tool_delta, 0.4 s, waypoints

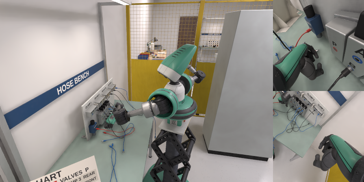R 280 502 1606, 0 100 0, -100 0 9, 11, tips 17 29 107, 18 65 108, 7 44 74, -10 41 66, -22 39 59. L -267 864 1159, -26 96 11, 42 1 91, 9, tips 17 -30 107, 18 -64 108, 6 -44 74, -10 -40 66, -22 -39 60. Base. Camera 886, 0 40 92, 100 1 0

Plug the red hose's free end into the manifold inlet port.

R500500500500500500499t500500500i500500500m500500500r500500499l500499499 L487440503500500500499t500500500i500500500m500500499r500500500l500500500 B500500500
